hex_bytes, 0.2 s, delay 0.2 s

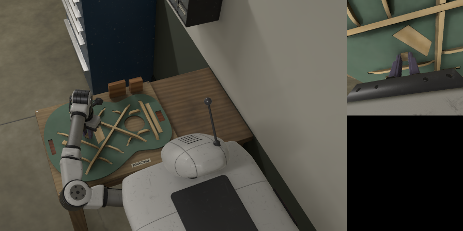R -256 1382 971, 0 100 -1, 93 0 -37, 17. Base. Camera 1404, 6 78 62, 100 -7 0

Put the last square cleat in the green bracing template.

800800800800800800FFF800800800
